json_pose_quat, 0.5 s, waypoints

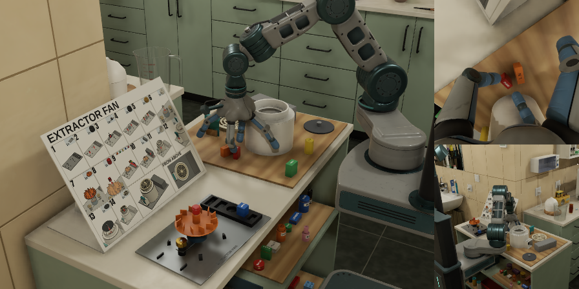R 493 80 60, 2 -7 -100, 20 -98 7, 37, tips 0 -28 157, 114 0 144, 0 28 157, -116 0 143. Base. Camera -175 1287 797, 46 -75 -47, -86 -51 -1
{"arm": {"position": [0.493, 0.080, 0.060], "rotation": [0.034, 0.994, 0.101, 0.005], "gripper": 0.037, "thumb": [0.000, -0.028, 0.157], "index": [0.114, 0.000, 0.144], "middle": [0.000, 0.028, 0.157], "ring": [-0.116, 0.000, 0.143]}, "base": [0.000, 0.000, 0.000]}

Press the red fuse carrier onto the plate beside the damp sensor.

{"arm": {"position": [0.493, 0.080, 0.055], "index": [0.118, 0.000, 0.141], "ring": [-0.121, 0.000, 0.140]}}
